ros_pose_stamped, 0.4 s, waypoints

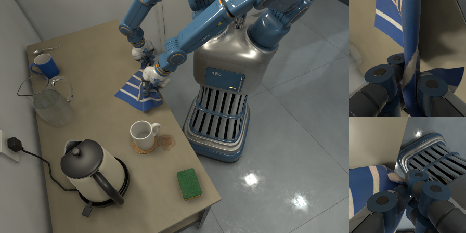R 229 -373 851, -19 13 -97, -85 48 23, 0, tips 0 -4 115, 20 5 118, -20 6 118. L 442 -270 913, 18 -51 -84, -18 83 -54, 0, tips 0 3 115, 20 -5 118, -21 -3 117. Camera 951 52 1584, -51 -22 -83, -33 94 -4
right_pose: {position: {x: 0.2290, y: -0.3734, z: 0.8512}, orientation: {x: 0.498, y: -0.860, z: -0.105, w: 0.049}}
right_gripper: {position: 0.0000}
right_thumb: {thumb_x: 0.0000, thumb_y: -0.0035, thumb_z: 0.1155}
right_index: {index_x: 0.0203, index_y: 0.0054, index_z: 0.1182}
right_middle: {middle_x: -0.0200, middle_y: 0.0056, middle_z: 0.1183}
left_pose: {position: {x: 0.4425, y: -0.2695, z: 0.9126}, orientation: {x: -0.112, y: 0.953, z: -0.273, w: 0.064}}
left_gripper: {position: 0.0000}
left_thumb: {thumb_x: 0.0000, thumb_y: 0.0032, thumb_z: 0.1154}
left_index: {index_x: 0.0204, index_y: -0.0046, index_z: 0.1179}
left_middle: {middle_x: -0.0206, middle_y: -0.0028, middle_z: 0.1169}

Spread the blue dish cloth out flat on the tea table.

right_pose: {position: {x: 0.2321, y: -0.3728, z: 0.8507}, orientation: {x: 0.498, y: -0.860, z: -0.105, w: 0.049}}
right_thumb: {thumb_x: 0.0000, thumb_y: 0.0019, thumb_z: 0.1121}
right_index: {index_x: 0.0154, index_y: 0.0018, index_z: 0.1164}
right_middle: {middle_x: -0.0150, middle_y: 0.0017, middle_z: 0.1164}
left_pose: {position: {x: 0.4429, y: -0.2711, z: 0.9120}, orientation: {x: 0.058, y: 0.973, z: -0.211, w: 0.079}}
left_thumb: {thumb_x: 0.0000, thumb_y: -0.0079, thumb_z: 0.1062}
left_index: {index_x: 0.0151, index_y: 0.0062, index_z: 0.1115}
left_middle: {middle_x: -0.0154, middle_y: 0.0048, middle_z: 0.1127}
